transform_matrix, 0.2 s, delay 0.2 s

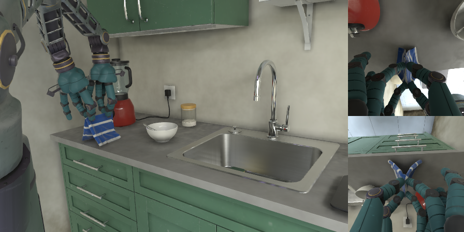R 663 468 1049, 35 0 -94, 4 100 1, 0, tips 0 -18 233, 37 123 232, 0 9 236, -37 124 232. L 759 459 1048, 1 1 -100, -14 -99 -1, 0, tips 0 16 232, 37 -124 232, 0 -12 235, -37 -125 232. Camera -82 -665 1332, 75 62 -23, 63 -78 -4
right matrix: -0.936 0.038 0.351 0.663 0.039 0.999 -0.004 0.468 -0.350 0.010 -0.937 1.049; gripper: 0.000; thumb: 0.000 -0.018 0.233; index: 0.037 0.123 0.232; middle: 0.000 0.009 0.236; ring: -0.037 0.124 0.232
left matrix: 0.990 -0.139 0.006 0.759 -0.139 -0.990 0.009 0.459 0.005 -0.010 -1.000 1.048; gripper: 0.000; thumb: 0.000 0.016 0.232; index: 0.037 -0.124 0.232; middle: 0.000 -0.012 0.235; ring: -0.037 -0.125 0.232

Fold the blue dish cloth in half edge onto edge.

right matrix: -0.936 0.041 0.351 0.674 0.041 0.999 -0.008 0.471 -0.351 0.007 -0.936 1.087; thumb: 0.000 0.008 0.221; index: 0.037 0.124 0.232; middle: 0.000 -0.029 0.215; ring: -0.037 0.124 0.233
left matrix: 0.990 -0.140 0.003 0.769 -0.140 -0.990 0.009 0.462 0.002 -0.009 -1.000 1.088; thumb: 0.000 -0.007 0.221; index: 0.037 -0.124 0.233; middle: 0.000 0.023 0.217; ring: -0.037 -0.124 0.232
